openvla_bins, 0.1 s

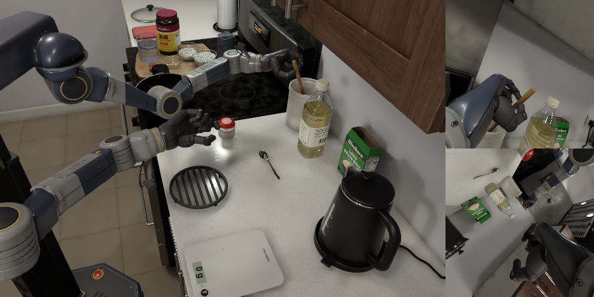R -8 -40 874, 97 -5 -23, 18 -47 86, 27, tips 16 18 106, 16 76 107, 6 44 74, -10 40 66, -21 39 59. L 249 -248 1203, 64 66 -39, -73 68 -4, 1, tips 18 -34 107, 19 -55 108, 7 -45 62, -10 -43 56, -22 -42 51. Camera 834, 0 -76 -64

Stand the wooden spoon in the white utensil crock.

128 128 128 128 128 128 73 128 128 128 128 128 128 128 128 128 128 128 128 128 128 128 129 129 130 127 128 129 0 128 128 128 128 128 128 128 128 128 128 128 128 128 128 128
